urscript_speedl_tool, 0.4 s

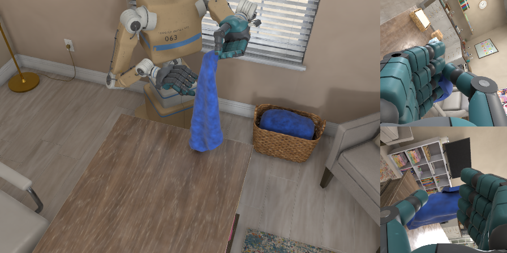R 0 1154 1329, 86 4 -51, -10 -97 -24, 55, tips 0 -42 180, 43 39 183, 14 39 183, -14 39 183, -43 39 183. L 118 819 1144, -44 18 -88, -51 -85 8, 0, tips 0 11 180, 43 -8 184, 14 -8 184, -14 -8 184, -43 -8 184. Camera 2145, 0 73 68, 100 0 0

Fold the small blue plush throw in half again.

speedl(in_tool([0.000, 0.000, 0.000, 0.00, 0.00, 0.00]), a=5) # right
rq_move(166) # right
set_thumb([0.000, 0.000, 0.000]) # right
set_index([0.000, 0.000, 0.000]) # right
set_middle([0.000, 0.000, 0.000]) # right
set_ring([0.000, 0.000, 0.000]) # right
set_little([0.000, 0.000, 0.000]) # right
speedl(in_tool([0.000, 0.000, 0.000, 0.00, 0.00, 0.00]), a=5) # left
rq_move(255) # left
set_thumb([0.000, 0.000, 0.000]) # left
set_index([0.000, 0.000, 0.000]) # left
set_middle([0.000, 0.000, 0.000]) # left
set_ring([0.000, 0.000, 0.000]) # left
set_little([0.000, 0.000, 0.000]) # left
